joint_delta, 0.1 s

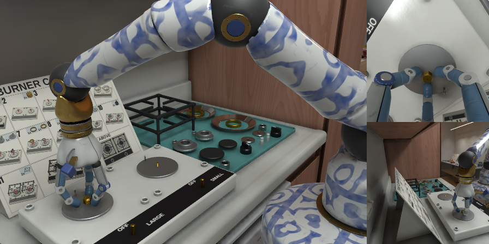R joints -52 46 -27 77 22 62 7, 513 323 66, 0 0 -100, 97 25 0, 26, tips 0 -21 146, 18 10 146, -19 10 147. Torso joints 583. Base. Camera -48 649 472, 61 -70 -36, -76 -65 -2

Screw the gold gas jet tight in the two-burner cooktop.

R528491546500464493266501t500500500i500500500m500500500
